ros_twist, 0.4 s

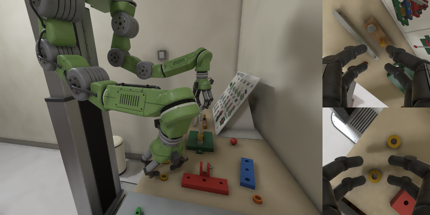R 379 -217 26, -29 33 -90, 75 66 0, 36, tips 18 -26 131, 18 26 131, -18 26 130, -18 -26 131. L 478 209 108, 0 0 -100, 78 -63 0, 30, tips 19 23 146, 18 -23 147, -18 -23 146, -18 23 146. Base. Camera 513 -601 345, -30 91 -28, 95 29 -6

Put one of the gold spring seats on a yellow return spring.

right_twist: {linear: {x: 0.001, y: -0.006, z: -0.035}, angular: {x: 0.00, y: 0.00, z: 0.00}}
right_gripper: {position: 0.014}
right_thumb: {thumb_x: 0.000, thumb_y: 0.032, thumb_z: 0.000}
right_index: {index_x: 0.000, index_y: -0.031, index_z: 0.000}
right_middle: {middle_x: 0.000, middle_y: -0.031, middle_z: 0.000}
right_ring: {ring_x: 0.000, ring_y: 0.031, ring_z: 0.000}
left_twist: {linear: {x: 0.000, y: 0.000, z: 0.000}, angular: {x: 0.00, y: 0.00, z: 0.00}}
left_gripper: {position: 0.030}
left_thumb: {thumb_x: 0.000, thumb_y: 0.000, thumb_z: 0.000}
left_index: {index_x: 0.000, index_y: 0.000, index_z: 0.000}
left_middle: {middle_x: 0.000, middle_y: 0.000, middle_z: 0.000}
left_ring: {ring_x: 0.000, ring_y: 0.000, ring_z: 0.000}
cmd_vel: {linear: {x: 0.000, y: 0.000}, angular: {z: 0.000}}
